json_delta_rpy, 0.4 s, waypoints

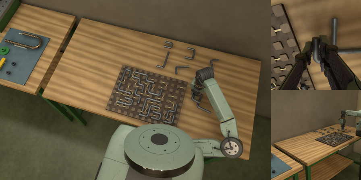R 592 -128 69, 1 0 -100, -24 -97 0, 13. Base. Camera 8 12 1332, 36 15 -92, 31 -95 -3

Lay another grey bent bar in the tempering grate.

{"arm": {"position": {"x": -32.6, "y": 42.1, "z": 0.1}, "rotation": {"roll": 0.2, "pitch": 0.2, "yaw": -26.1}, "grip": 0.00}, "base": {"forward": 0.0, "left": 0.1, "turn_left": 0.0}}
